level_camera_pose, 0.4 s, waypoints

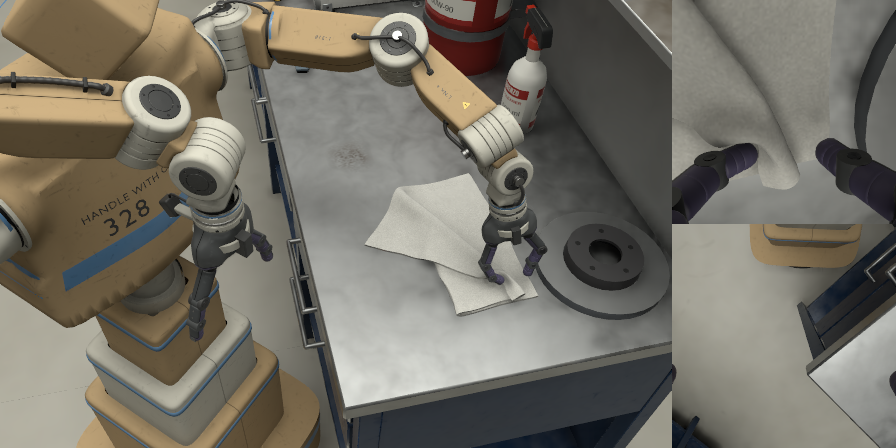R -134 725 514, 0 100 0, 54 0 84, 126, tips 0 -74 146, 0 74 147. L 316 964 721, 22 96 -15, 96 -18 21, 35, tips 0 28 146, 0 -24 147. Camera 1883, 0 76 66, 100 0 0
R466681379500600500554500584126t500500500i500500500 L579741430522596485596482521035t500500500i500500500

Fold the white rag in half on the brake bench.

R467681379500600500554500584126 L581741431522596485596482521050t500506500i500491500
